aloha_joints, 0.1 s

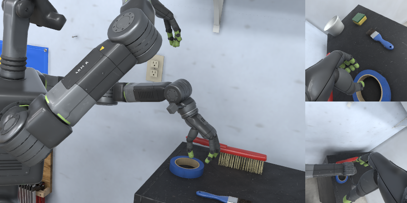R joints 140 6 -81 71 -85 103 -114, 435 38 411, 0 0 -100, 100 0 0, 96, tips 15 -12 123, 21 106 124, 4 106 125, -13 107 122, -28 104 102. L joints 84 10 -69 73 65 -69 15, 583 -68 61, -1 0 -100, -71 71 0, 40, tips 15 -19 124, 21 -74 125, 4 -74 126, -13 -74 122, -27 -76 109. Torso joints 256. Camera -60 -1067 602, 40 87 -30, 92 -39 10
[1.469, 0.167, -1.204, 1.272, 1.141, -1.212, 0.259, 0.42, 0.015, -0.019, 0.124, 0.021, -0.074, 0.125, 0.004, -0.074, 0.126, -0.013, -0.074, 0.122, -0.027, -0.076, 0.109, 2.439, 0.105, -1.407, 1.232, -1.489, 1.789, -1.993, 1.00, 0.015, -0.012, 0.123, 0.021, 0.106, 0.124, 0.004, 0.106, 0.125, -0.013, 0.107, 0.122, -0.028, 0.104, 0.102, 0.256]

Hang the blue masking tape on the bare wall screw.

[1.473, 0.123, -1.205, 1.195, 1.137, -1.191, 0.228, 0.41, 0.015, -0.019, 0.124, 0.021, -0.074, 0.125, 0.004, -0.075, 0.126, -0.013, -0.075, 0.122, -0.027, -0.076, 0.109, 2.439, 0.105, -1.406, 1.233, -1.488, 1.789, -1.992, 1.00, 0.015, -0.012, 0.123, 0.021, 0.106, 0.124, 0.004, 0.106, 0.125, -0.013, 0.107, 0.122, -0.028, 0.104, 0.102, 0.256]
